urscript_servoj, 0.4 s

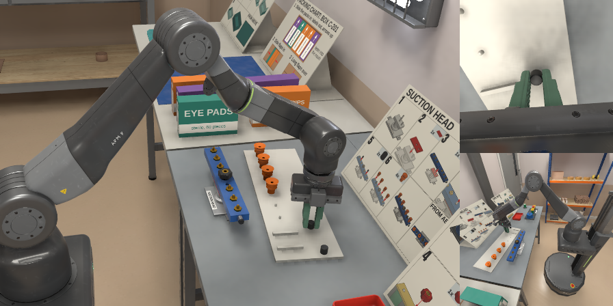R joints -10 56 65 0 60 116, 676 40 31, 0 0 -100, 96 -29 0, 15. Torso joints 476. Base. Camera 226 -861 809, 22 83 -52, 97 -24 4
servoj([-0.1704, 0.9698, 1.1295, -0.0018, 1.0437, 2.0320])
rq_move(219)
set_torso([0.476])
set_base([0.000, 0.000, 0.0000])

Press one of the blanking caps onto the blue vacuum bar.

servoj([-0.1700, 0.9428, 1.1207, -0.0018, 1.0793, 2.0316])
rq_move(255)
